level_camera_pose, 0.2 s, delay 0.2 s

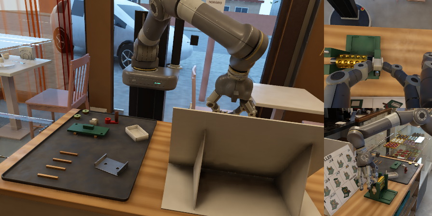R 251 317 742, 7 91 41, 99 0 -16, 17, tips 0 -22 176, 30 105 172, 0 18 177, -30 95 176. Base. Camera 464, 3 39 92, 100 -9 0
R563579436507591541599500484017t500500500i500500500m500500500r500500500 B500500500

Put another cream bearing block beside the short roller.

R563578437500600506599500485002t500515495i500503498m500480492
